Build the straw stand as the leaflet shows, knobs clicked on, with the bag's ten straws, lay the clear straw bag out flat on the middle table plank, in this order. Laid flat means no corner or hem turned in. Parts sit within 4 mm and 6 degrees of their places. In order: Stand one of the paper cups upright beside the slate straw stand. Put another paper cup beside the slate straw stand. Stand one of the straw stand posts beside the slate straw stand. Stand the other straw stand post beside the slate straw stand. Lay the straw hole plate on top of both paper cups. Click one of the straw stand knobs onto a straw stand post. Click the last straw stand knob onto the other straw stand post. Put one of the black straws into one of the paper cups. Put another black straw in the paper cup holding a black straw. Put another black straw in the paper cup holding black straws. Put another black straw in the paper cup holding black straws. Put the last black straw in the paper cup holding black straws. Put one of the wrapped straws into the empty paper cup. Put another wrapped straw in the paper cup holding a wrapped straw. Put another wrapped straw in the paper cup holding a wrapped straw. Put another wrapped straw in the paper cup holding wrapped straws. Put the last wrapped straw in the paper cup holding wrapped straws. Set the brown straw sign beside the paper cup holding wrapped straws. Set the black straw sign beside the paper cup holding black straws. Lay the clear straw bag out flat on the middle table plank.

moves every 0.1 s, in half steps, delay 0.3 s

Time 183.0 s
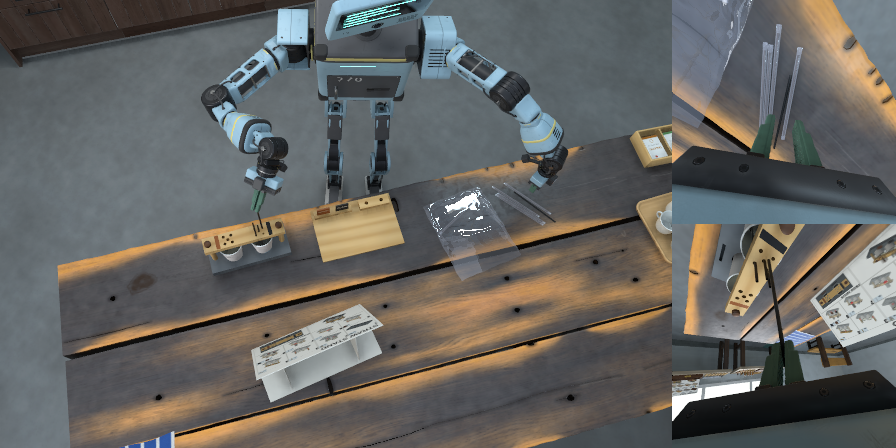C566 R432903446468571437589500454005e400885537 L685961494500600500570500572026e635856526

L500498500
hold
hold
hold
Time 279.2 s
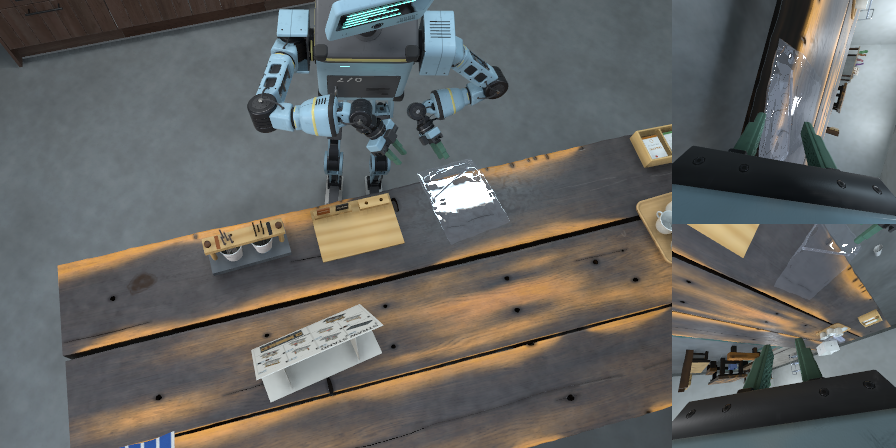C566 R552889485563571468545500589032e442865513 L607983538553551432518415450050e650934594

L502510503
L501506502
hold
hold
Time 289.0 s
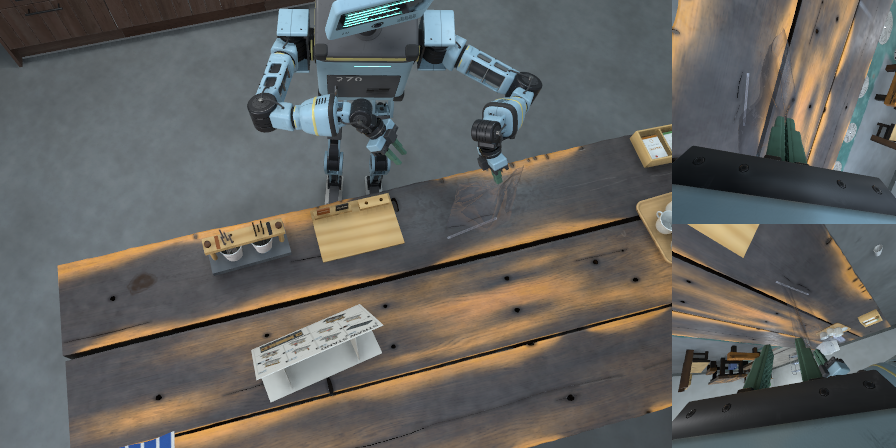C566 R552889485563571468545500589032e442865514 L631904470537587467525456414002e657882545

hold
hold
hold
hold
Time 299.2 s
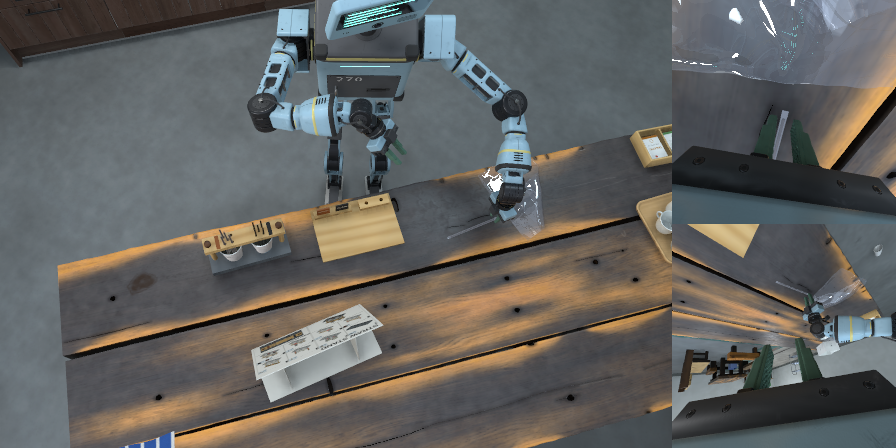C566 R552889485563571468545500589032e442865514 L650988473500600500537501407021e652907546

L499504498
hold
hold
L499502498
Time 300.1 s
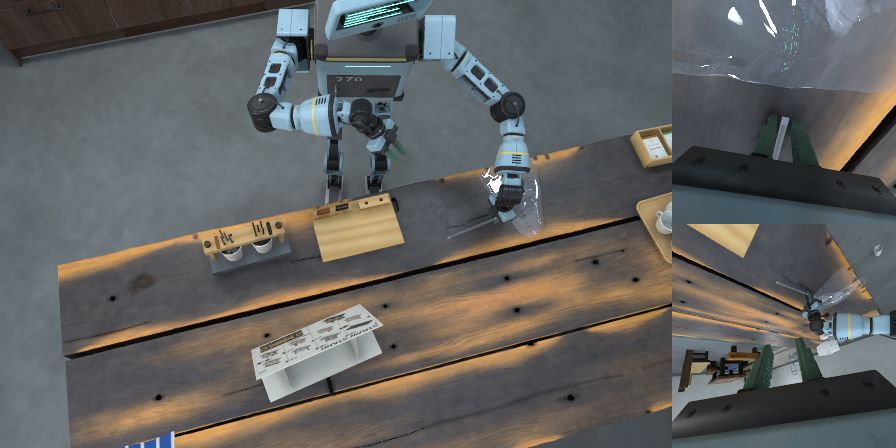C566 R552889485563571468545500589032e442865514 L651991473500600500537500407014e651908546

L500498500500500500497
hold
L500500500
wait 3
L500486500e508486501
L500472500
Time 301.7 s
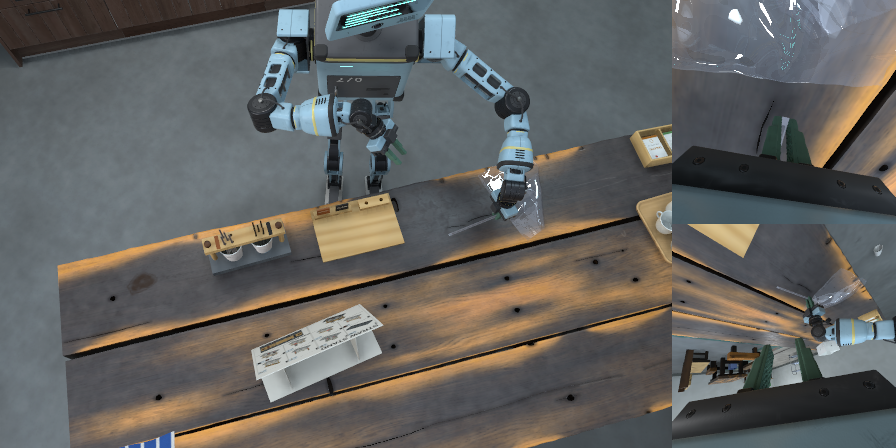C566 R552889485563571468545500589032e442865513 L650983473500600500537500407009e654904547

R509504499 L487496502496498505500
R518510494 L472490503491496511500
R518510494 L454484504483492517500
R513508498 L436478504479488522500
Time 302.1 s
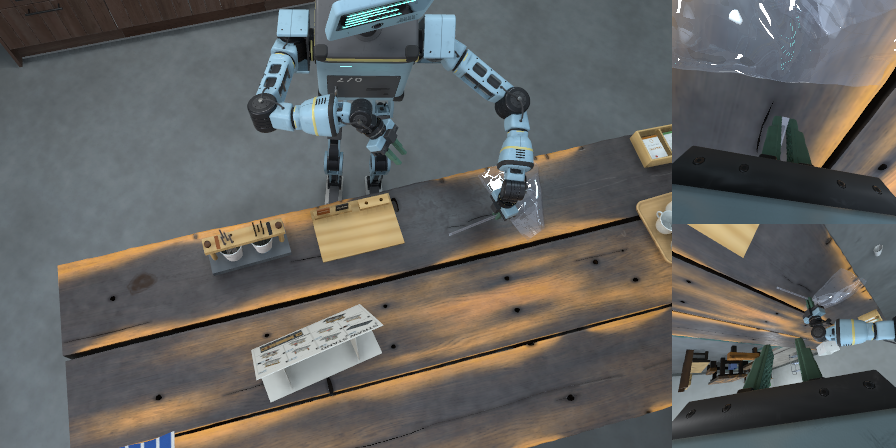C566 R552889485563571468545500589032e442865513 L650982473500600500537500407009e654904547

R507504500 L426474504477488526500
L426474504475488527500
R502500499 L426474504475488527500
L426472504475488527500
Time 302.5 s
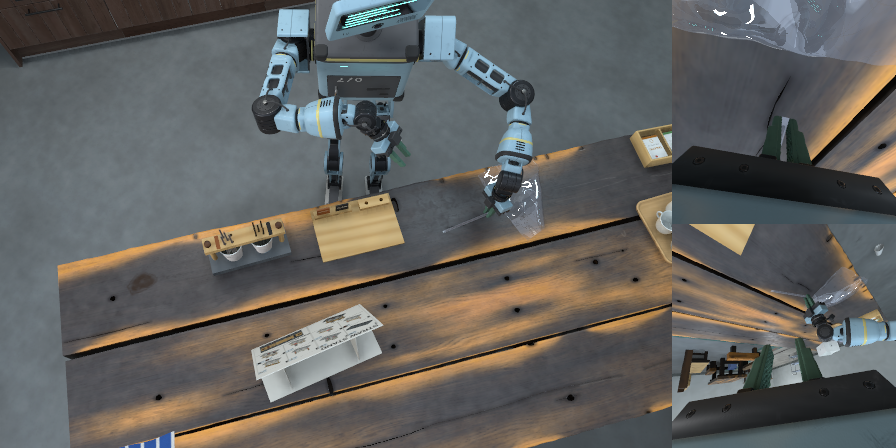C566 R556891484563571468545500590032e445866513 L639978474486598487544494410009e659902553

L426472504475488527500
L427472505477486526500
L427472505477486526500
L429472504475488527500
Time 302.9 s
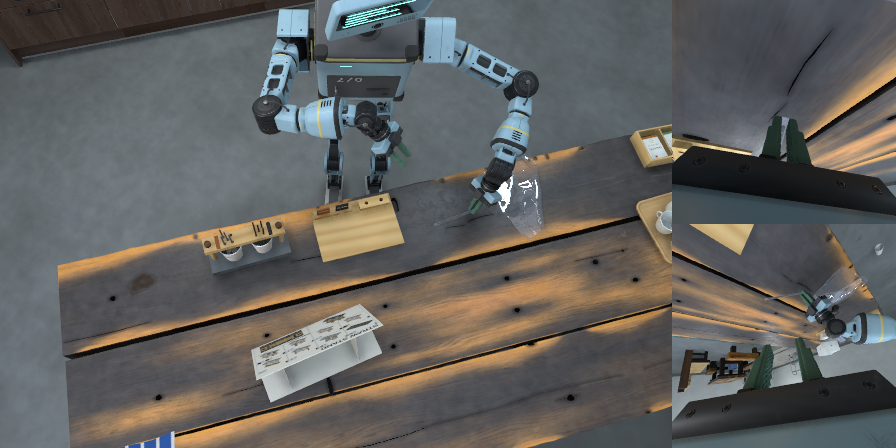C566 R556891484563571468545500589032e446866512 L625973475472591470552488415009e663900562

L429472504474488526500e506494515
L429470504474488526500
L430470506477488526500
L431474507479490525500e494538519
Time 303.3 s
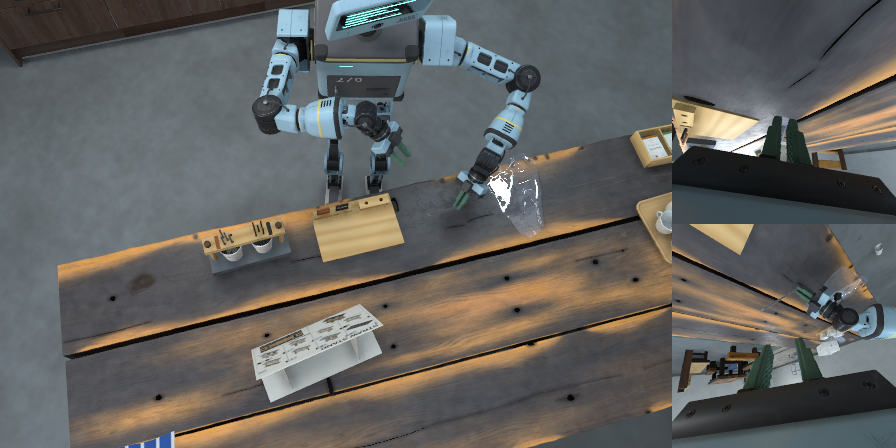C566 R556891484563571468545500590032e446866512 L608966476458575449564485425009e665899568

L431472507477490526500e487560527
L431472507477488526500e477582536
L430470506477488526500
L433468506474486526500
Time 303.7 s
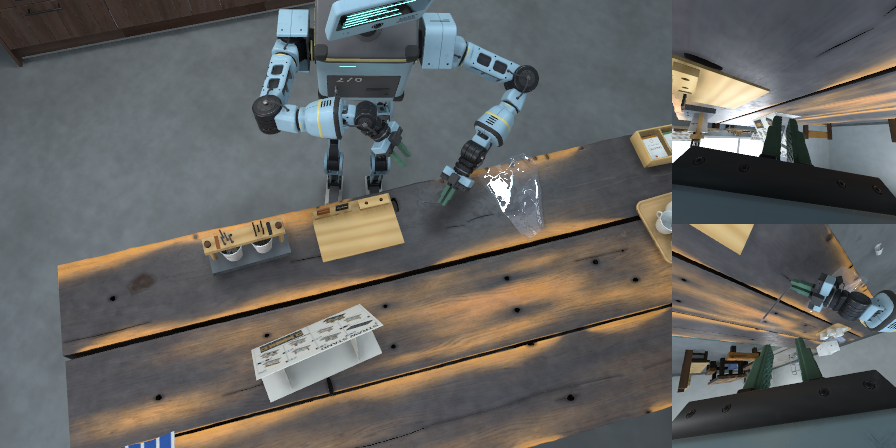C566 R556891484563571468545500590032e446866513 L592960477450556434573486433009e665902571

L434470508474486526500
L434470508477486526500
L436470507477486526500
L437470508476488525500
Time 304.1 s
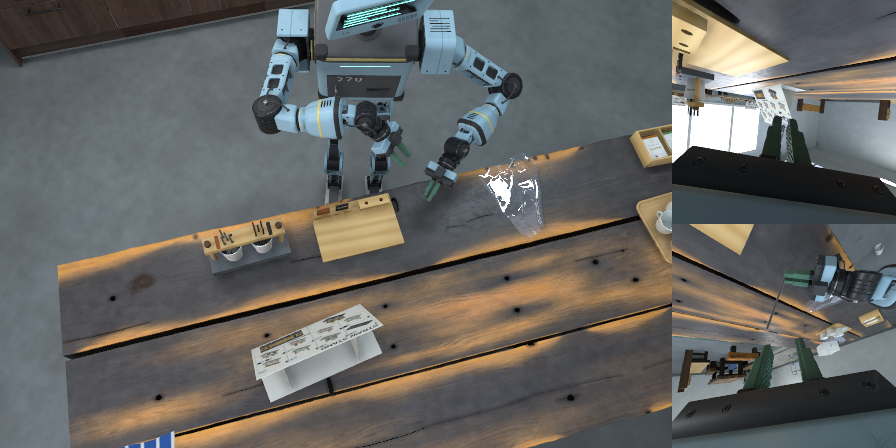C566 R556891484563571468545500589032e445866513 L578953479448533421581490443009e658922579

L449476507480490520500
L460480506484492516500
L475488503491494511500
L486494500495496506500
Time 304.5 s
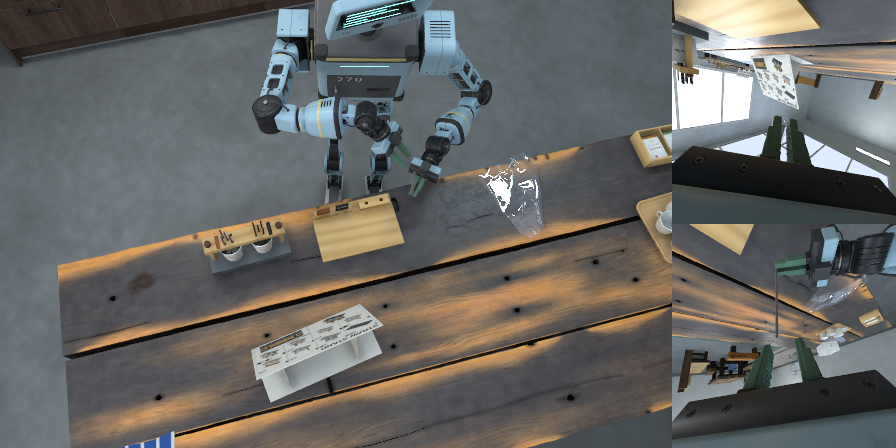C566 R556891484563571468545500589032e446866513 L564946480452509413588497452009e637945591

L493498500
L496500501498500501500
hold
L498500501
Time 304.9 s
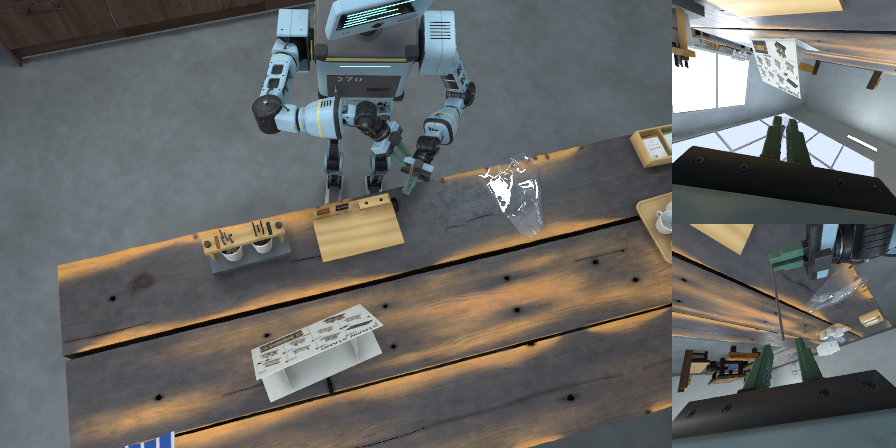C566 R556891484563571468545500589032e446866513 L560944481456501410590500456009e624953596

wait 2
R508510497500498500488
R517520493
R525530487
R528530485
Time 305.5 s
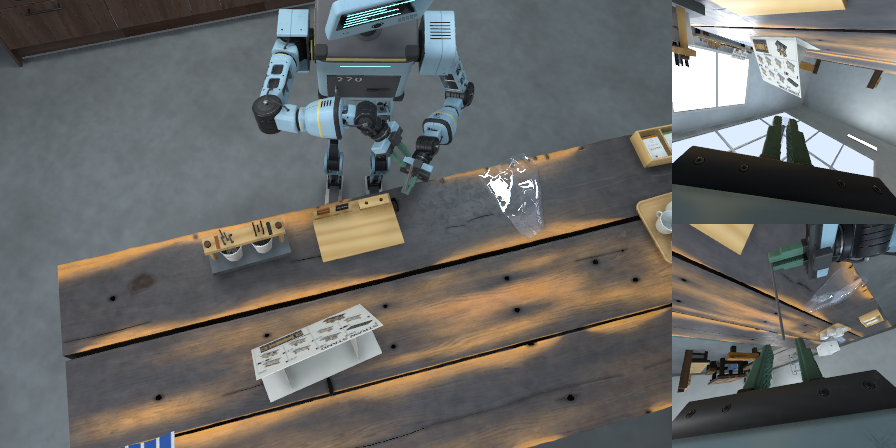C566 R556891484563571468545500589032e446866513 L559944481455500410590500455009e623954596

R523526488
R516520491
R509510496
hold
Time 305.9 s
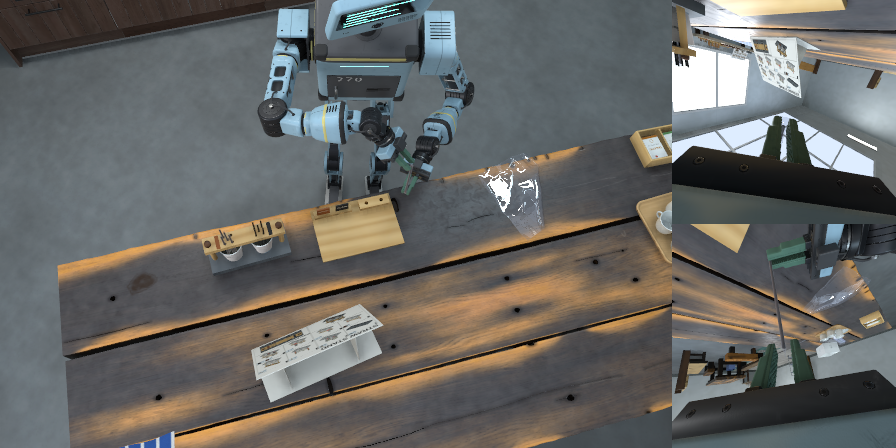C566 R561897481563571469544500590020e450869511 L559944481455500410590500455009e623954596

hold
R498500501500500500480
hold
hold
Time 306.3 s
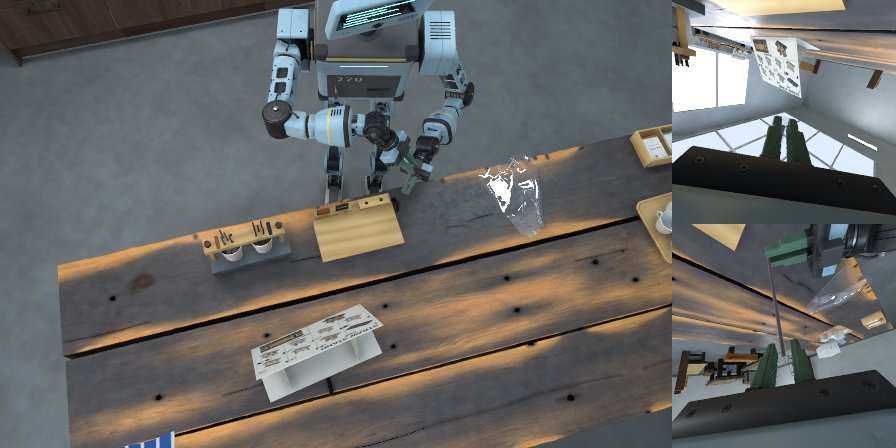C566 R563899480564571469544500590020e452871511 L559944481455500410590500455009e623954596

hold
hold
hold
L500500500500500500517
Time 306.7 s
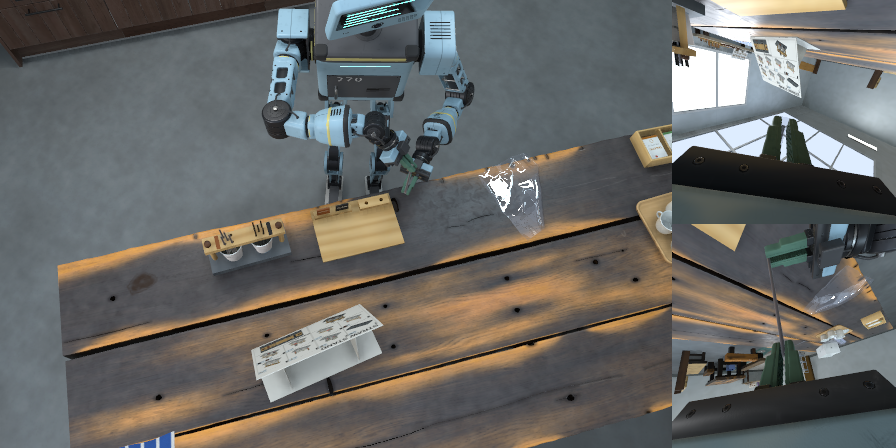C566 R563899480564571469544500590005e452871511 L559944481455500410590500455009e623954596

hold
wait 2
R490500497500504500500 L505500507
R473498493500510500500 L511500519
R445496488500518500500 L517500527504498499500
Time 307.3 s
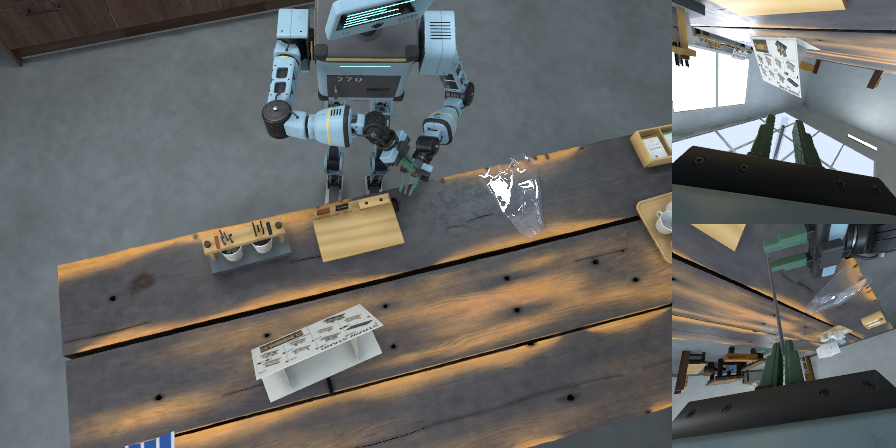C566 R563899480564571469544500590005e452871511 L559944481455500410590500455026e623954596

R417496483500526500500e438488513 L520502528512494499500
R399496479500532500500e425486519 L528500519520490498500
R390496478501536502500e423490523 L541496505526486496500
R390496478501536502500e425492526 L553492494529484496500
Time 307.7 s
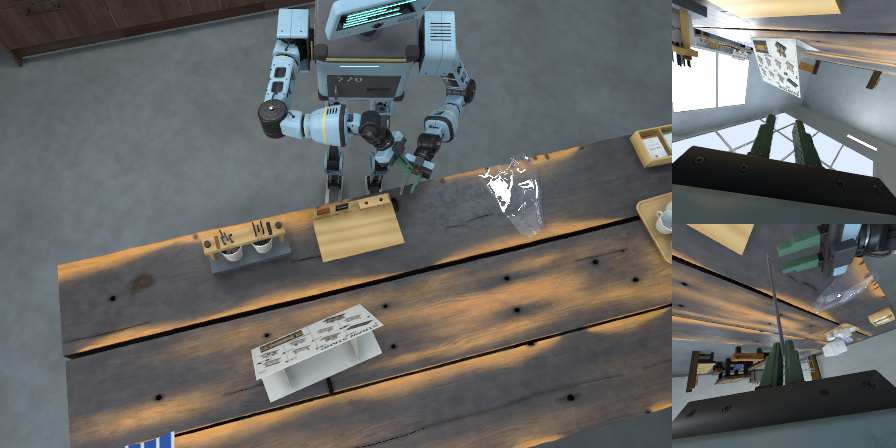C566 R559899479562571466548500588005e447871512 L561944484456501410590500456026e625952600

R390498478501534502500e429494528 L557492491532484497500
R390496478500534500500e430496533 L560488491532484497500
R390496478500536500500e434498535 L559490492534484496500
R392496479500536500500e444496535 L559490492534484496500
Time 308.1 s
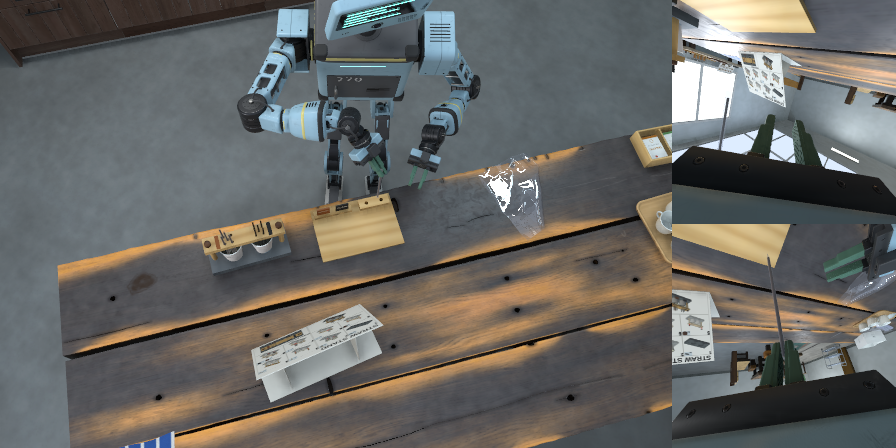C566 R537898475552571452568500573005e431868516 L568944487463516408593505463026e630950600

R390498480501536502500e445496537 L560490494534484496500
R390496480501536502500 L560490494532484497500
R390496480501534502500 L558490498532484497500
R387494480498534501500 L559488500534484496500
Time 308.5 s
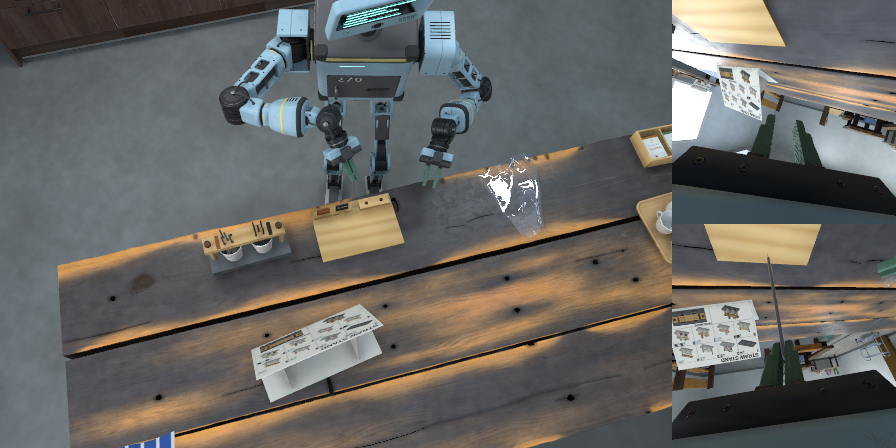C566 R511897469536570439586500551005e417868524 L582941485476542412597510478026e639944592

R390496480498536501500e459496539 L559488500534484496500
R390498480500536500500 L559488500534484496500
R390496480501536502500 L557488501534482496500
R390498483501534502500 L557488504533484494500
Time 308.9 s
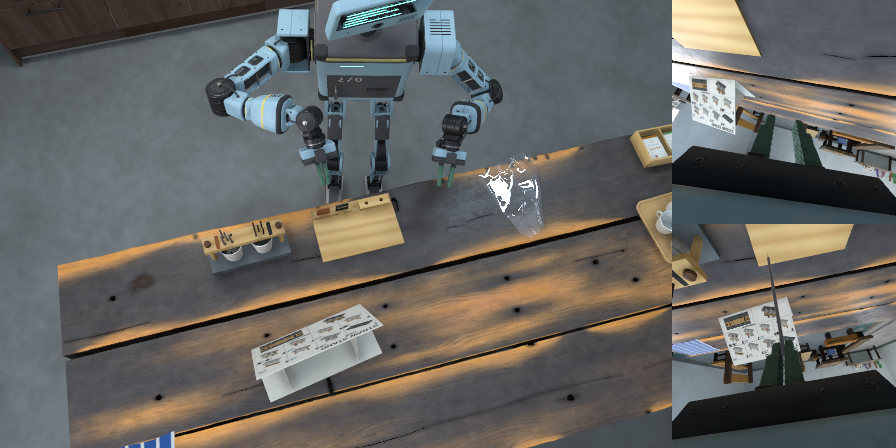C566 R487896465519571432596500527005e405868532 L595939484487562423599512492026e646938582

R390494483500534500500 L557488504531484495500
R390494483500536500500e476500532 L556488506532484497500e521458460
R390496483500536500500e478496528 L553486506532484497500e526446461
R390496483498536501500 L550488504529486496500e525446470
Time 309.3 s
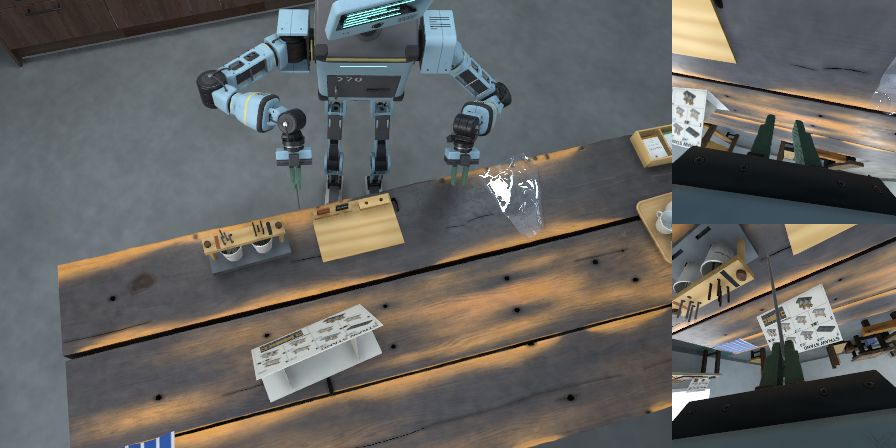C566 R463895461500571429600500501005e398869540 L607937485498580440599508507026e650930572

R390496483500536503500 L537490503522490496500e518458480
R396498481501534502500 L524494503513494498500e512472489
R407504476500528500500 L514498502507496500500e511480495
R419508469500520500500 L508498501504498499500e509482499
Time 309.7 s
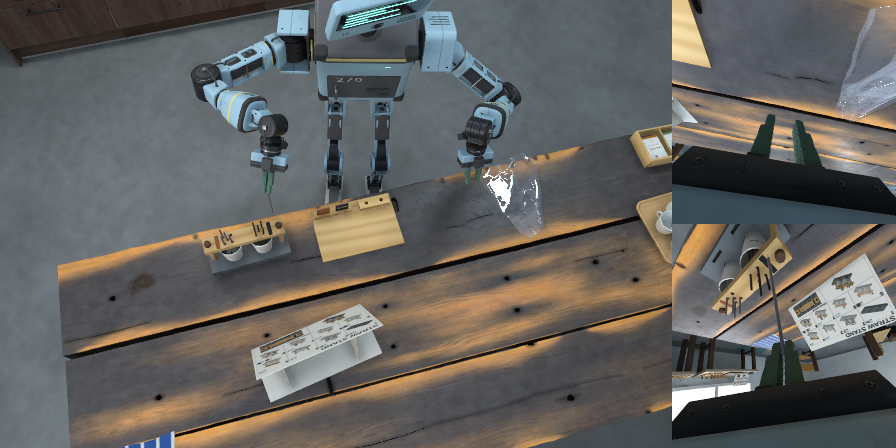C566 R439894457482571431597499475005e393869547 L619934486505591459598503519026e655920564

R434512463 Le509482499
R448512461498502501500
R457516464
R468508469
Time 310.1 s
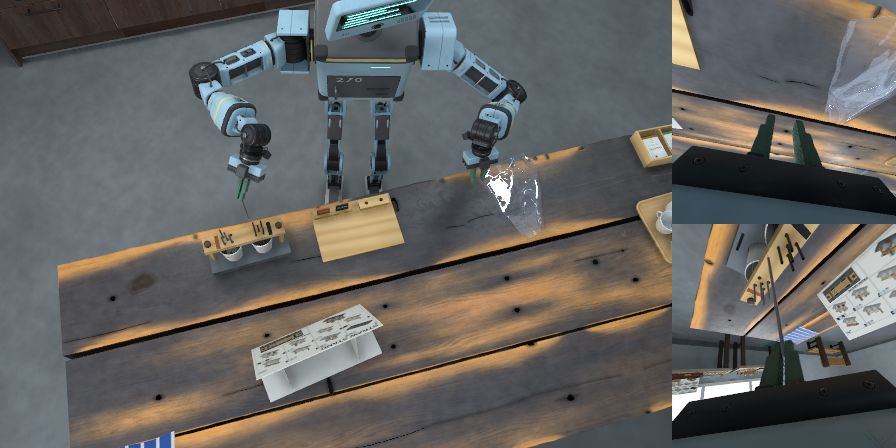C566 R420895453469571437590500456005e392870549 L623933486507594466597500522026e657915563

R480508480
R490504490
R497500495
R499500498
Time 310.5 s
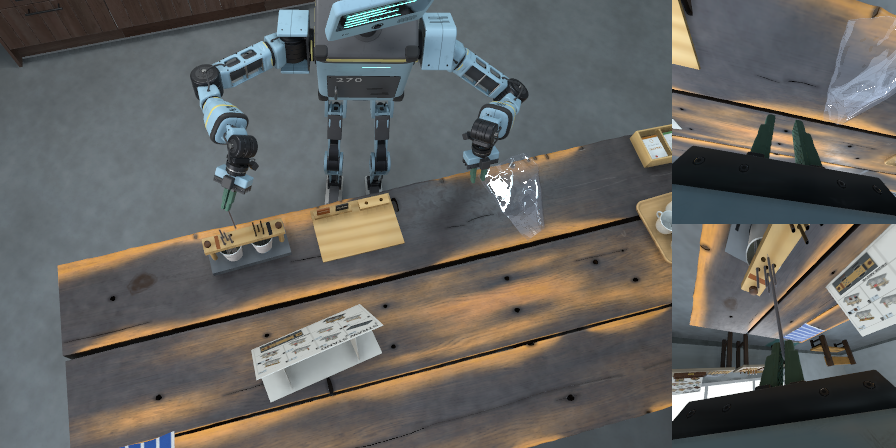C566 R409897445467571437589500454005e392871547 L623933486508594467597500523026e658914563

hold
hold
hold
hold
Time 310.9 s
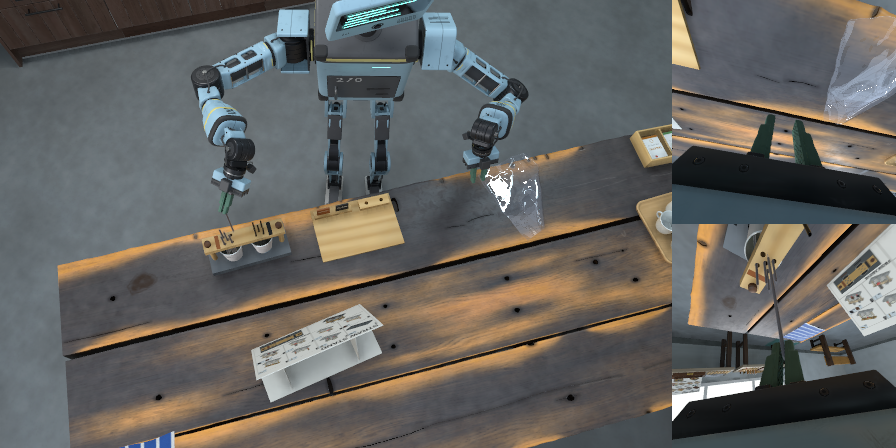C566 R407898442467571437589500454005e393872547 L623933486508594467597500522026e658914563

hold
R494504502
R487506507
R488508504
R493508500
R496508498
hold
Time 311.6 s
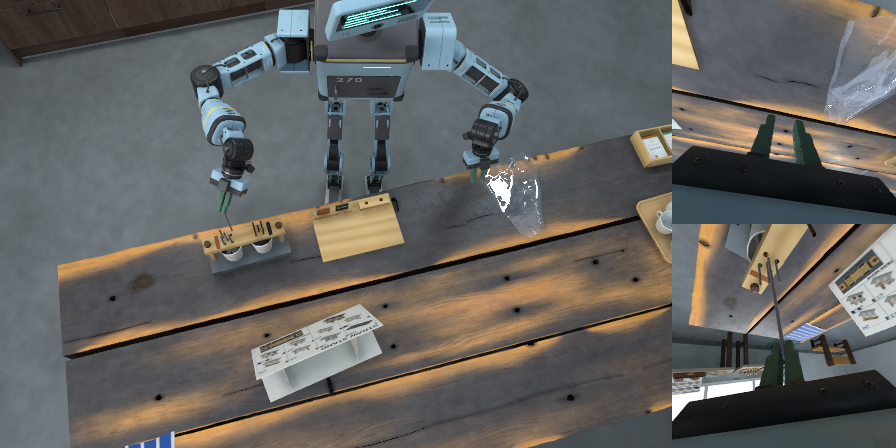C566 R405899443467571437589500454005e392872547 L623933486508594467597500522026e658914563

hold
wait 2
R499504498
R498506497
R498508497
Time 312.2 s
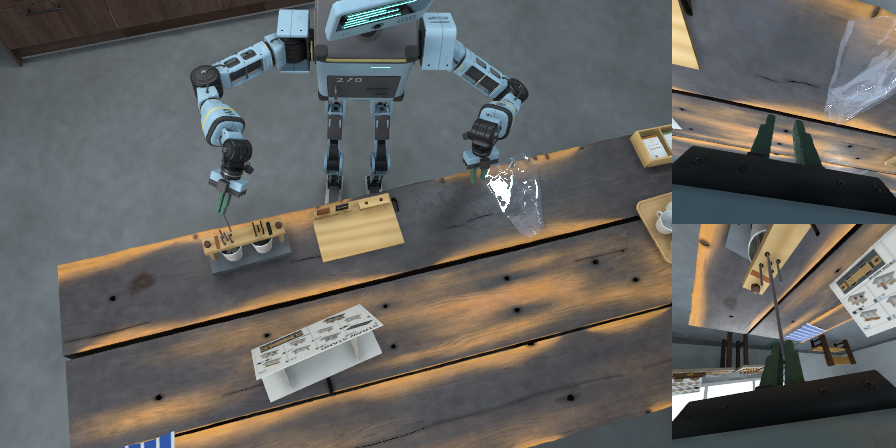C566 R405900443467571437589500454005e392873548 L623933486508594467597500522026e658914563

R498506497
R498506497
R498506497
R499506498
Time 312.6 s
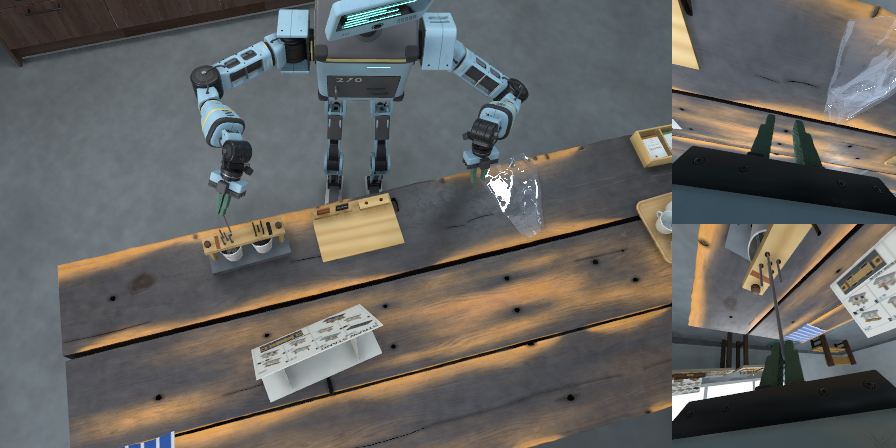C566 R404901442467571437589500454005e392873548 L623933486508594467597500522026e658914563

R501506502
R502506503
hold
hold
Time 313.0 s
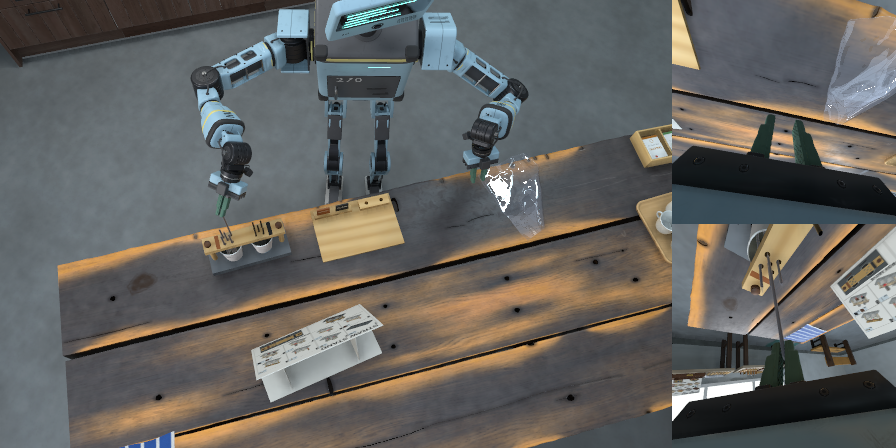C566 R404903442467571437589500454005e392873547 L623933486508594467597500522026e658914563

hold
R500498500
R502490499
R504482499
R511480502
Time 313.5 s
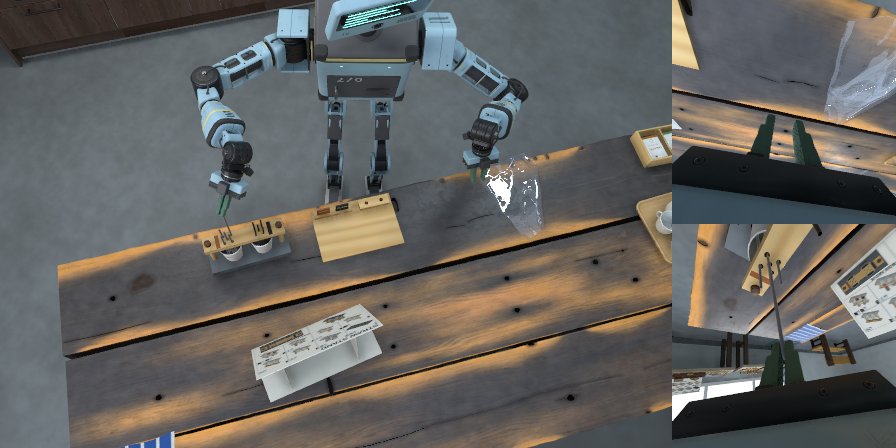C566 R404903442467570437589500454005e392874548 L623933486508594467597500522026e658914563

R513486505
R512492503
R508494501
hold
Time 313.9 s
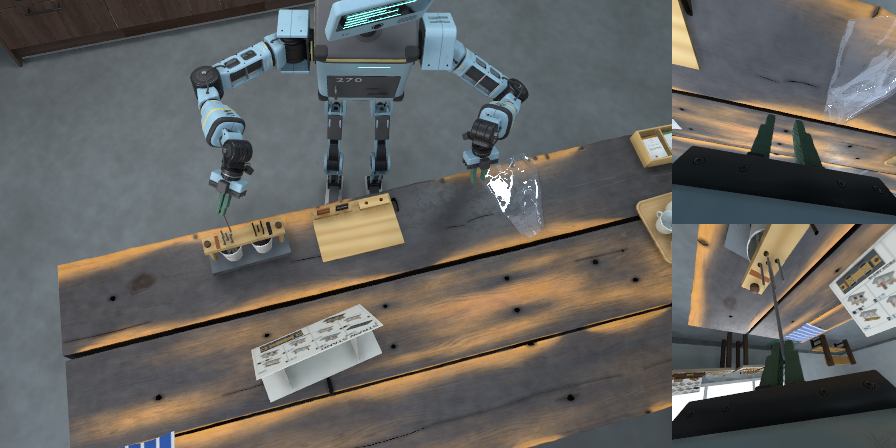C566 R405900442468571437589500454005e392873547 L623933486508594467597500522026e658914563

R503500500
hold
hold
hold
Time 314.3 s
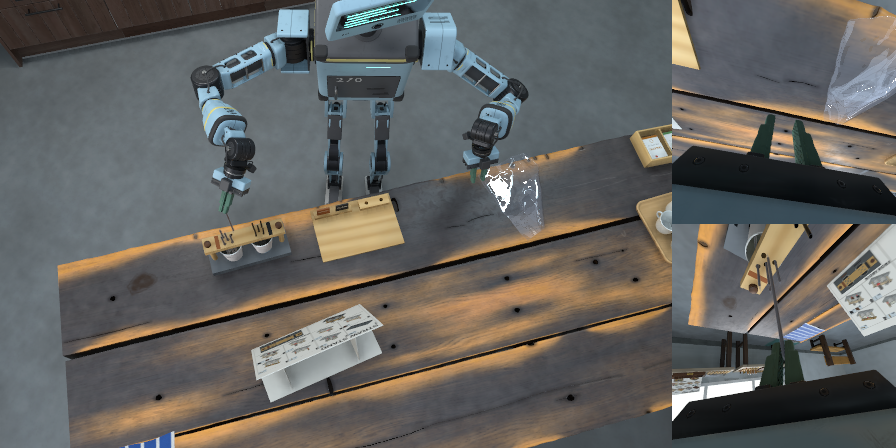C566 R407898443468571437589500454005e392872547 L623933486508594467597500522026e658914563

hold
R492506499
R484512499
R483514497
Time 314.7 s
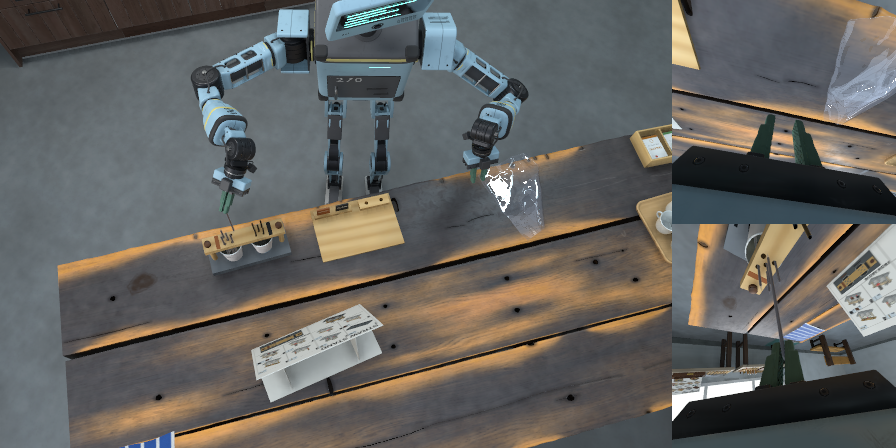C566 R407898443468571437589500454005e392872547 L623933486508594467597500522026e658914563

R489512495
R495506496
R498504497
hold
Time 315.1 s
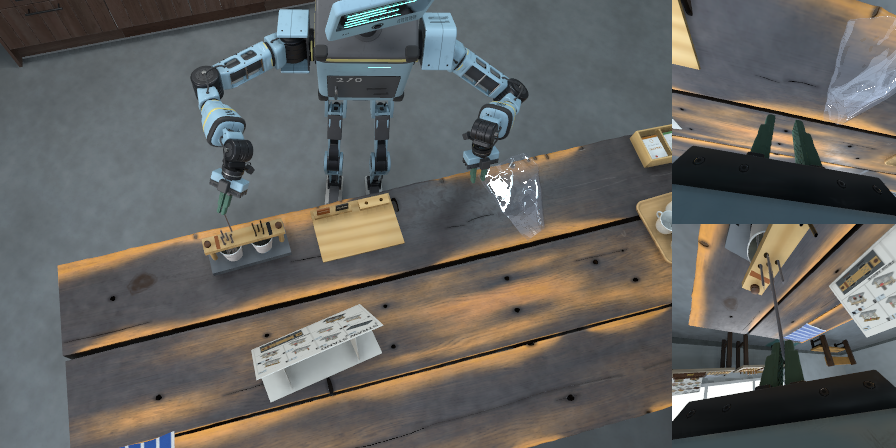C566 R405900443468571437589500454005e392873547 L623933486508594467597500522026e658914563

hold
hold
R500502500
R497506500e500494503
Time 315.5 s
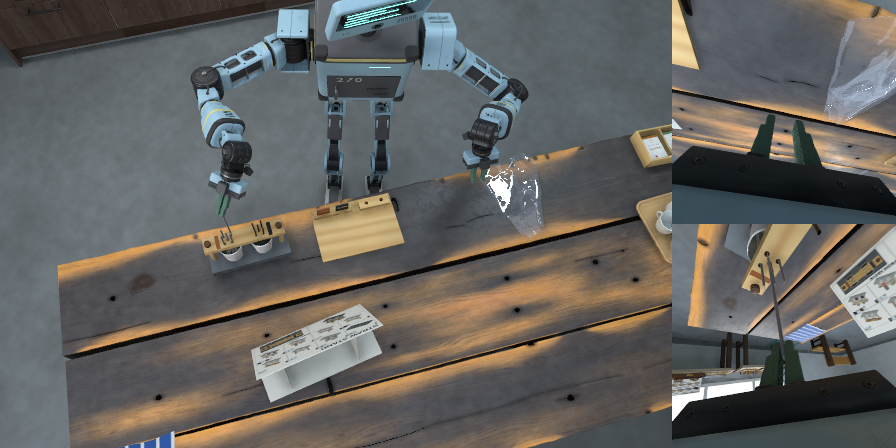C566 R404902442468571437589500454005e392874547 L623933486508594467597500522026e658914563

R496508498
R498506497
R498510497
R498506497
R500506500
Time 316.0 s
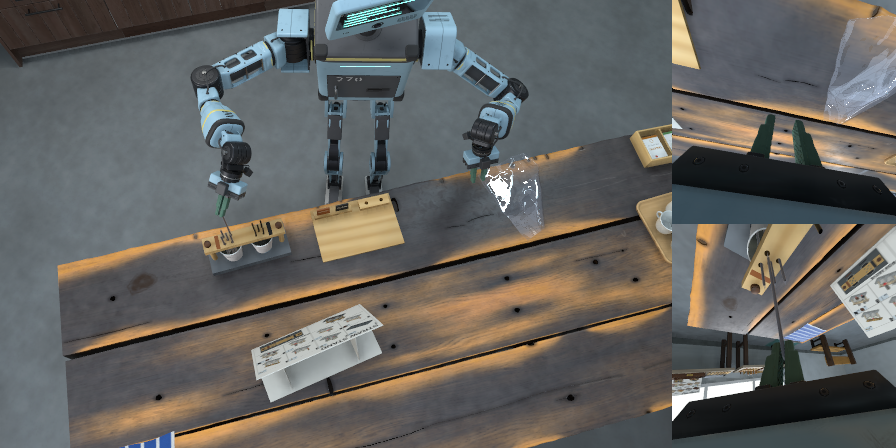C566 R404903442468571437589500454005e392873548 L623933486508594466597500522026e658914563

R503506500
R502506503
R501504502
hold
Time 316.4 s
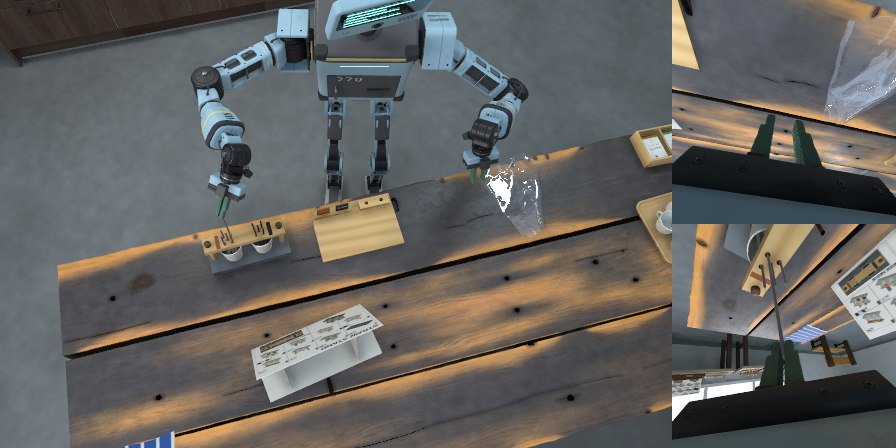C566 R404904441468571437589500454005e392873547 L623933486508594467597500522026e658914563

hold
hold
R500514500
R501530502
R501542502 L500500500
